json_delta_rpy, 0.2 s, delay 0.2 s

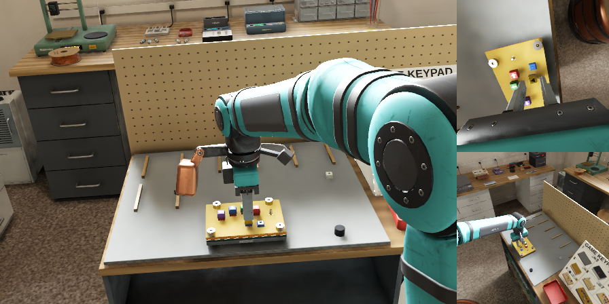R 714 -60 814, -1 -2 -100, -92 39 0, 29. Base. Camera -30 287 1412, 81 -34 -49, -42 -91 -6

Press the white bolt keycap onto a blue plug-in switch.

{"arm": {"position": {"x": 7.0, "y": -17.4, "z": -0.4}, "rotation": {"roll": -1.2, "pitch": 0.4, "yaw": -0.3}}}
